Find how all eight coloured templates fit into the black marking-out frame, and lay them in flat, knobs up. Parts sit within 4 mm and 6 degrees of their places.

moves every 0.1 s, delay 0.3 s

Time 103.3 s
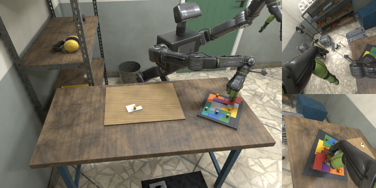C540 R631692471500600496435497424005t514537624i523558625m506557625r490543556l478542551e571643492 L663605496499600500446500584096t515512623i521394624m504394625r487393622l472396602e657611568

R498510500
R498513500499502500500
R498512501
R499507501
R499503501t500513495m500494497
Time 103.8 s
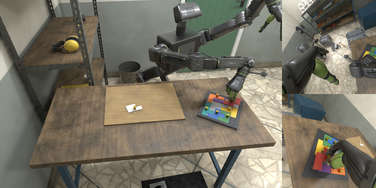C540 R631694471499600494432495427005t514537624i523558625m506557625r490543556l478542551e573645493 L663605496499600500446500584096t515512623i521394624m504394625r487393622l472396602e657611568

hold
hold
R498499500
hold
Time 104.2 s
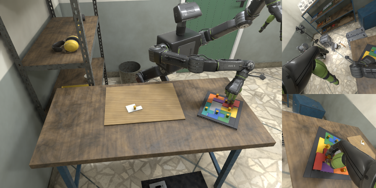C540 R631698471499600493431495428005t514537624i523558625m506557625r490543556l478542551e573647493 L663605496499600500446500584096t515512623i521394624m504394625r487393622l472396602e657611568

hold
hold
R500500501500502501500
R500502501500503502500
R500504501500502501500
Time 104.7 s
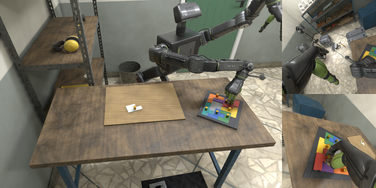C540 R631698471499600494431495427005t514537624i523558625m506558625r490543556l478542551e573647492 L663605496499600500446500584096t515512623i521394624m504394625r487393622l472396602e657611568

R499504500
hold
R498500500
hold
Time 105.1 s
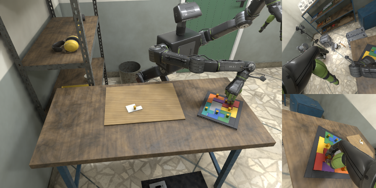C540 R631700471497600494429493429005t514537624i523558625m506558625r490543556l478542551e575649494 L663605496499600500446500584096t515512623i521394624m504394625r487393622l472396602e657611568

hold
R499499501t501513496i499491497m500494498
hold
hold
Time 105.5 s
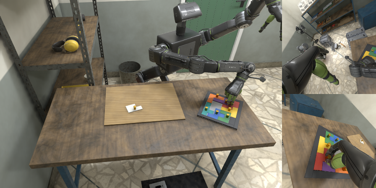C540 R631701471497600494429494429005t514537624i523558625m506558625r490543556l478542551e575649494 L662605496499600500446500584096t515512623i521394624m504394625r487393622l472396602e657611568

Rt501507498i499495498m500497499
Rt500500499i499500500m500500499
Rt500498500i499503500m500502500
R499500500t500496500i500504500m500504500
Rt500490500i500510500m500510500r500499502l500499501
Rt501488500i500510500m500511500r500496504l501497503
Rt501487500i500506500m500507500r500499504l500498504
Rt501490500m500502500r500498504l501499506
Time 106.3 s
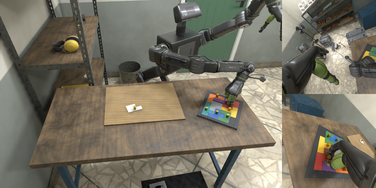C540 R632701471497600494429494429012t514535624i523561625m506561625r490543556l478542551e575649494 L663605496499600500446500584096t515512623i521394624m504394625r487393622l472396602e657611568

R498494501r500500506
R498485501t500495501m500499500l501499504
R493474498500497500500t500502501l500500502e493480498
R484465493500492500500t500505500r500500502e479472489
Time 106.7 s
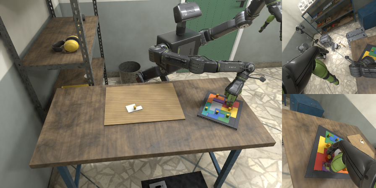C540 R632701471497600494429494429033t515522623i523569625m507570625r490540561l478540556e575649494 L663605496499600500446500584096t515512623i521394624m504394625r487393622l472396602e657611568

R471466486500485500500t500505500l500500501e462468478
R458478481501478501500e445474469
R447488478502474502500e431481466
R442495478502471501500e421489469
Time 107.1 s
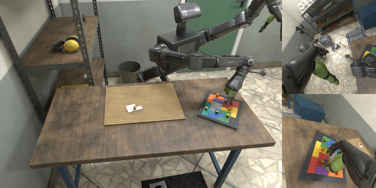C540 R627689469498600493436493424031t515523624i523569625m506569625r490540566l478539559e570642492 L663605496499600500446500584096t515512623i521394624m504394625r487393622l472396602e657611568

R440498480502469501500e415496476
R438499482502469501500e411503484
R437498485501470501500e409508494
R437499489501471501500
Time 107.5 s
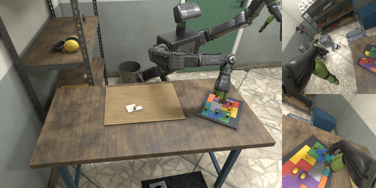C540 R605685460498600495471494405030t515524624i523569625m506569625r490540566l478539560e542633478 L662605496499600500446500584096t515512623i521394624m504394625r487393622l472396602e657611568

R436499491501471501500
R436499493501472501500
R435499496501473501500
R435499499502473501500
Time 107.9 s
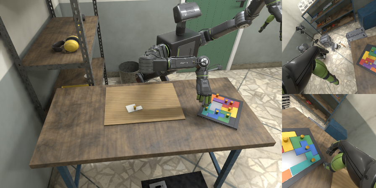C540 R578685453499600496515496401030t515524624i523569625m506569625r490540566l478539560e502636475 L662605496499600500446500584096t515512623i521394624m504394625r487393622l472396602e657611568

R435499501501473501500
R436499502501473501500
R436499504501474501500
R436499506501475501500
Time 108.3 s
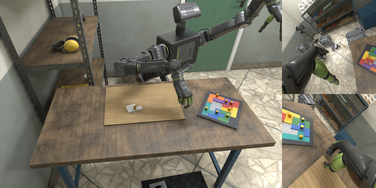C540 R551685452500600498553498415030t515524624i523569625m506569625r490540566l478539560e468650489 L662605495500600500446500584096t515512623i521394624m504394625r487393622l472396602e657611568

R437499508501475501500e482528534
R437499510501475501500
R438500511501476501500
R439501512501477501500
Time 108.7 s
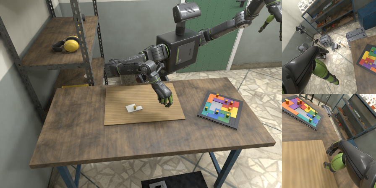C540 R523685453500600499581499441030t515524624i523569625m506569625r490540566l478539560e450664509 L662605496500600500446500584096t515512623i521394624m504394625r487393622l472396602e657611568

R444504511501478501500
R453510509501482501500
R466514507501487501500
R483514504501493502500e500505503
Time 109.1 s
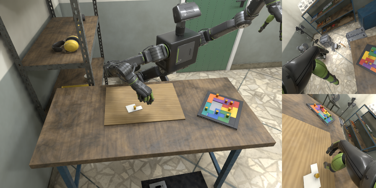C540 R497686458501600499596499472030t515524624i523569625m506569625r490540566l478539560e445673520 L662605496500600500446500584096t515512623i521394624m504394625r487393622l472396602e657611568

R495512502501497502500
R500506500
hold
R501499501
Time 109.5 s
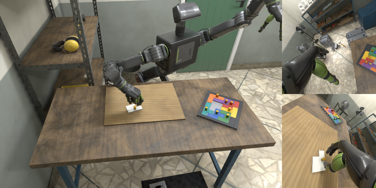C540 R485692460501600500599499488030t515524624i523569625m506569625r490540566l478539560e445676524 L662605496500600500446500584096t515512623i521394624m504394625r487393622l472396602e657611568

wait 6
R502499501
hold
hold
R501499501
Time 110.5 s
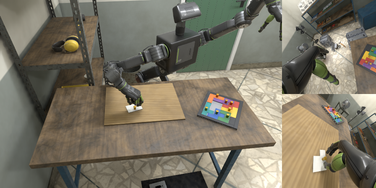C540 R485693460500600500599500488030t515524624i523569625m506569625r490540566l478539560e445676524 L662605496500600500446500584096t515512623i521394624m504394625r487393622l472396602e657611568

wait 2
R500505501
R500513501
R500516501
R500515501
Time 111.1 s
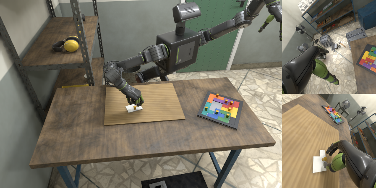C540 R485693460500600500599500488030t515524624i523569625m506569625r490540566l478539560e445676524 L662605496500600500446500584096t515512623i521394624m504394625r487393622l472396602e657611568

R500509501
R501503501
hold
hold
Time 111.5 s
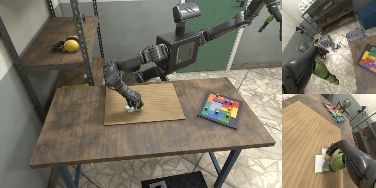C540 R485699460500600500599500488030t515524624i523569625m506569625r490540566l478539560e444677527 L662605496500600500446500584096t515512623i521394624m504394625r487393622l472396602e657611568

Rt500501500i500499500m500498500
Rt500511500i500489500m500488500
hold
Rt500510500i500490500m500495500
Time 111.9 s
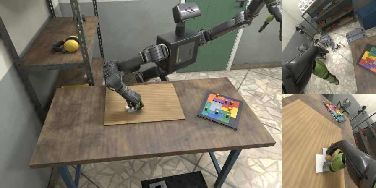C540 R485701460500600500599500488030t515524624i523569625m506569625r490540566l478539560e444678527 L662605496500600500446500584096t515512623i521394624m504394625r487393622l472396602e657611568

Rt500504500m500499500
Rt500500499i500501500m500498499
Rt500506498i499498499m499494498r500500498l501500498
Rt501512495i499495497m499491496r500500497
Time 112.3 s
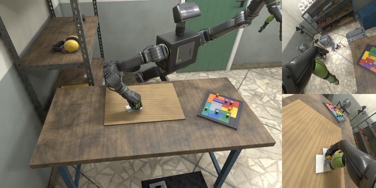C540 R485700460500600500599500488009t515534625i524558625m507559625r490540566l478539560e444678527 L662605496500600500446500584096t515512623i521394624m504394625r487393622l472396602e657611568

Rt501513496i499495498m499493497r500500497l501500497
R500497501i499495498m500493497r500500497
R500494501t500509497i499497499m500494498r500500497l501500497
R501485501r500500497
R501475501r500500497l500500498e502497491
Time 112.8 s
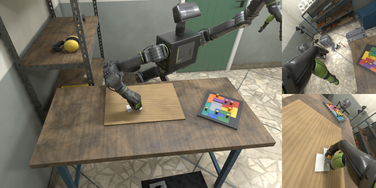C540 R485701460500600500599500488006t516536623i523556624m506557625r490540564l479539557e444678527 L662605496500600500446500584096t515512623i521394624m504394625r487393622l472396602e657611568

R501470500r500501497l500500498e503497489
R501471500t500511496i500496499m500493497l500500498
R501480501t500513496i499495499r500501498l500501498
R501491501t500514495i499494498m500492496
